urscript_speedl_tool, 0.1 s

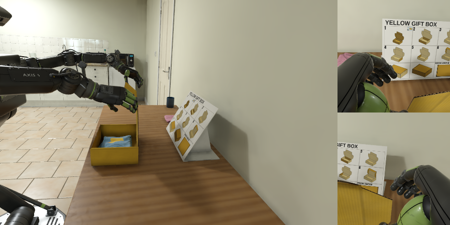R -159 219 759, 25 77 59, 95 -30 -2, 58, tips 15 10 124, 21 83 125, 4 83 125, -12 84 122, -27 86 109. L -199 212 1231, 25 75 -62, -92 0 -38, 57, tips 15 -10 124, 21 -83 125, 4 -83 125, -13 -83 122, -27 -85 109. Base. Camera 511, 2 29 96, 100 -5 0

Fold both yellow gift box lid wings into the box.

speedl(in_tool([-0.036, 0.142, 0.017, 0.43, 0.27, 0.42]), a=5) # right
rq_move(101) # right
set_thumb([0.000, 0.000, 0.000]) # right
set_index([0.000, 0.000, 0.000]) # right
set_middle([0.000, 0.000, 0.000]) # right
set_ring([0.000, 0.000, 0.000]) # right
set_little([0.000, 0.000, 0.000]) # right
speedl(in_tool([-0.015, -0.025, 0.009, 0.05, 0.09, -0.07]), a=5) # left
rq_move(103) # left
set_thumb([0.000, 0.000, 0.000]) # left
set_index([0.000, 0.000, 0.000]) # left
set_middle([0.000, 0.000, 0.000]) # left
set_ring([0.000, 0.000, 0.000]) # left
set_little([0.000, 0.000, 0.000]) # left
set_base([0.000, 0.000, 0.00])
